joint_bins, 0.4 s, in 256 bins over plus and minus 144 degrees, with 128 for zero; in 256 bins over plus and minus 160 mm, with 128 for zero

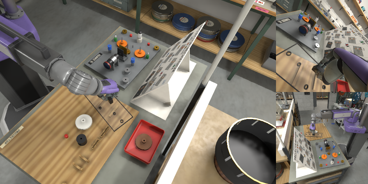R joints -21 89 126 36 -78 -83, 604 328 92, 8 1 -100, -14 99 0, 12, tips 16 33 122, 23 60 122, 7 59 123, -8 29 69, -16 30 60. Torso joints 662. Base. Camera 1033 111 842, -42 37 -83, 59 80 6

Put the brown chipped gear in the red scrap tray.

128 131 127 128 125 129 0 127 128 128 128 128 128 128 128 128 128 128 126 127 129 127 128 128 128 128
